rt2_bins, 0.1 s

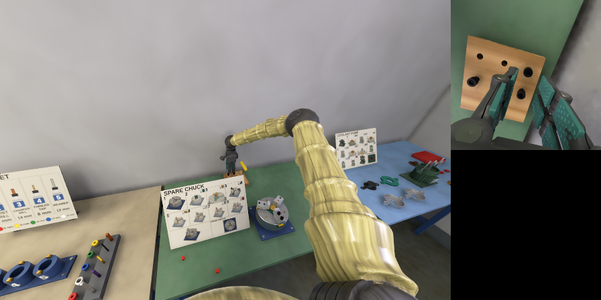R 884 -402 92, -1 1 -100, 99 -12 -1, 34. Base. Camera 131 -36 832, 76 -33 -57, -40 -92 0

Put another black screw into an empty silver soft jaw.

0 128 129 120 128 128 128 178 128 128 128
